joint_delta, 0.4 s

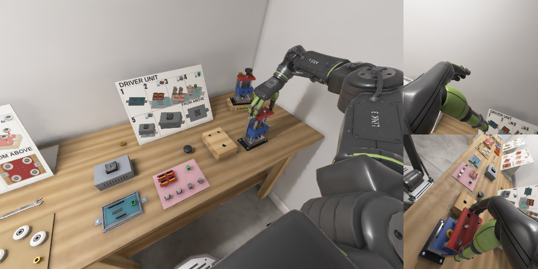R joints 109 65 -125 47 -37 97 70, 438 -517 185, 0 2 -100, 2 100 2, 85, tips 15 -6 125, 24 94 126, 6 95 126, -10 43 56, -22 42 51. L joints 104 56 -33 127 66 -93 106, 398 191 608, 65 -64 -41, -76 -54 -37, 96, tips 15 12 123, 21 -106 124, 4 -106 125, -13 -107 122, -28 -104 102. Torso joints 472. Base. Head -29 45. Camera 94 -41 583, 62 -34 -71, -48 -88 0

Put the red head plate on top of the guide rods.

R514531507544488465493485t500524502i499486501m500491500r500499500l500500500 L499500500500500501500500 B500500500
